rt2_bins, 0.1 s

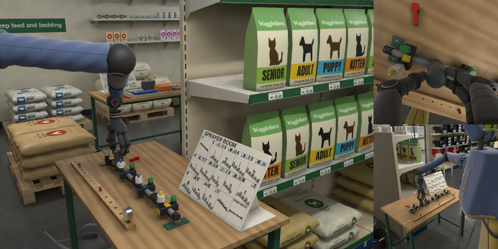R 564 -583 970, -1 0 -100, -46 -89 0, 38, tips 0 -31 176, 15 29 178, -15 29 178. Base. Camera -946 -1317 1584, 93 23 -28, 24 -97 -1

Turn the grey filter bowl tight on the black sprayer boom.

0 128 128 128 127 128 103 216 128 128 128 128 128 128 128 128 128 128 128 128
